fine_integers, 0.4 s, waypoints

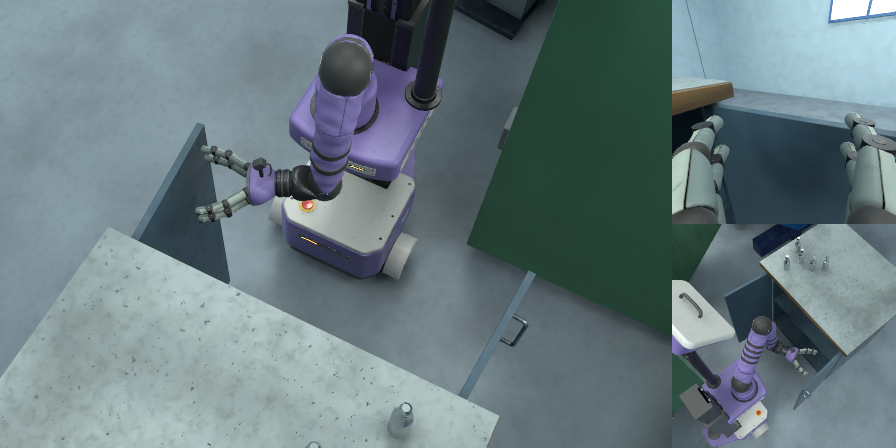R 447 -143 915, 43 -90 -7, -90 -44 3, 126, tips 18 -74 147, 18 74 147, -18 74 147, -18 -74 147. Camera 1194 467 2508, -44 -18 -88, -45 89 4
44681,-14278,91503,16024,-9745,14674,12610,1842,-7381,14669,1842,7362,14675,-1842,7362,14675,-1842,-7362,14675

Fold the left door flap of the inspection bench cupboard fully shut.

44812,-12688,91658,16326,-9684,14629,12610,1842,-7381,14669,1842,7362,14675,-1842,7362,14675,-1842,-7362,14675
